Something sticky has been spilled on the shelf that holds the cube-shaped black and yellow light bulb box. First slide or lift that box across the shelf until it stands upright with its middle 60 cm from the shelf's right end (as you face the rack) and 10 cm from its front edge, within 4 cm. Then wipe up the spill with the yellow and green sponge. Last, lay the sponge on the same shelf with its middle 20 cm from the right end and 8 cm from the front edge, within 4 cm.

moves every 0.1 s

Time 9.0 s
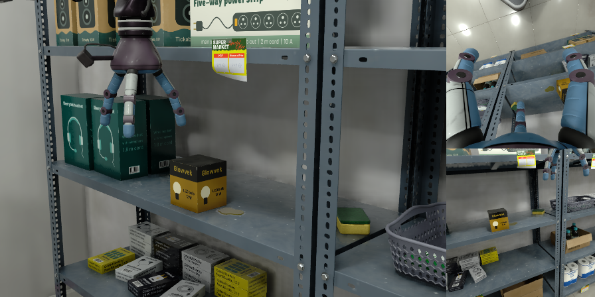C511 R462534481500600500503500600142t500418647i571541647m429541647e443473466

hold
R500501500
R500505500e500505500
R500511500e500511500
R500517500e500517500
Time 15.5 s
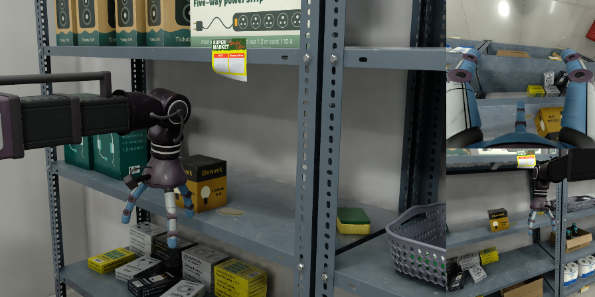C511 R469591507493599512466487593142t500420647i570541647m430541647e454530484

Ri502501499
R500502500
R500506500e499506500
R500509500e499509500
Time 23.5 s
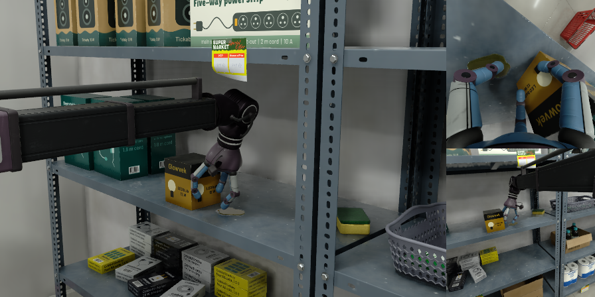C511 R494594567476593526436464568066t500459646i535520647m465521646e491536533

R492500512
R492499512
R493499512
R492500512
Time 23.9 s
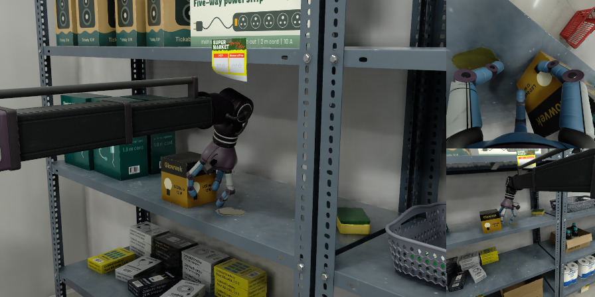C511 R491594571476593526436464568066t500459646i535520647m465521646e489536536

R492500511
R492500512
R492500512
R491500513
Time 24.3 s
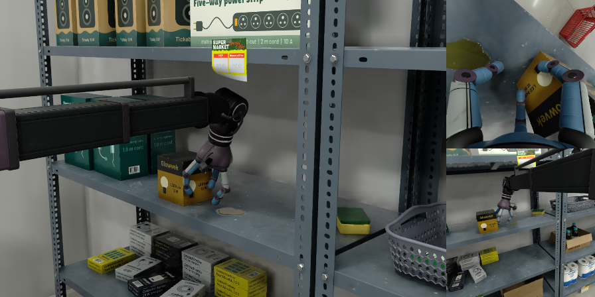C511 R488594575476593526436464568066t500459646i535520647m465521646e487536540

R491500512
R491499512
R491499512
R492500512
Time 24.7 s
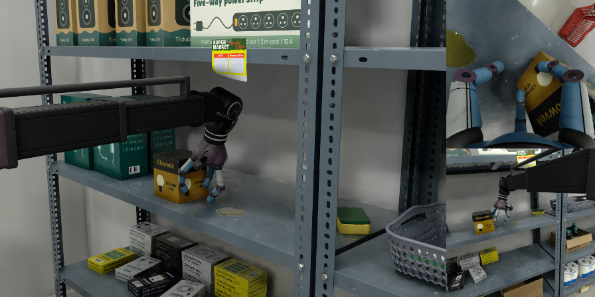C511 R485594580476593526436464568066t500459646i535520647m465521646e484536544

R492500512
R492500512
R491500512
R491499512
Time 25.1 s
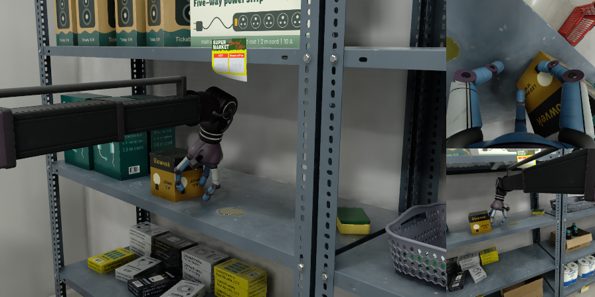C511 R482594584476593526436464568066t500459646i535520647m465521646e481536548

R491499512
R492500512
R492500512
R492500512
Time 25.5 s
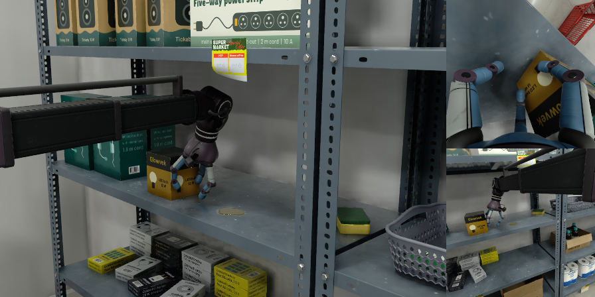C511 R479594588476593526436464568066t500459646i535520647m465521646e479536552

R491500513
R492499513
R492499512
R493500511
